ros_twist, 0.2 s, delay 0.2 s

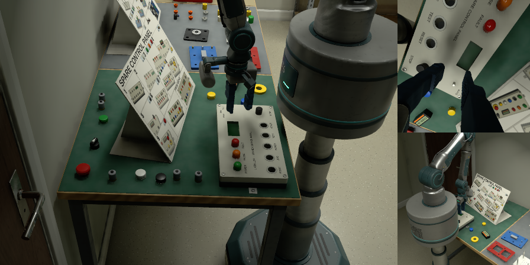R 320 1 97, 0 1 -100, 99 15 0, 41. Base. Camera 569 1084 911, -10 -76 -64, -99 10 4

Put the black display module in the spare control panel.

twist: {linear: {x: -0.030, y: -0.223, z: -0.025}, angular: {x: -0.01, y: -0.03, z: -0.42}}
gripper: {position: 0.044}
cmd_vel: {linear: {x: 0.000, y: 0.000}, angular: {z: 0.00}}
